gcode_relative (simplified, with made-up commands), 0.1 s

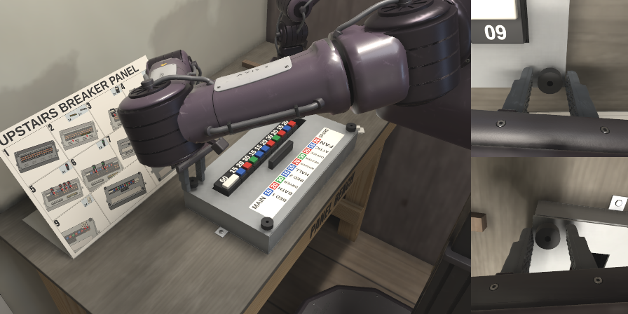R 469 -220 906, 0 0 -100, -98 -22 0, 36. L 470 195 907, 0 0 -100, 9 100 0, 36. Base. Camera -24 693 1572, 45 -61 -65, -81 -59 -1

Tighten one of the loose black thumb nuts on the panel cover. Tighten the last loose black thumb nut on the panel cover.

T1 G91 G1 X0.4 Y0.3 Z0.2 A0.2 B0.2 C2.4 S0.4
T2 G91 G1 X-0.3 Y0.2 Z-0.4 A-0.1 B0.0 C2.3 S0.3
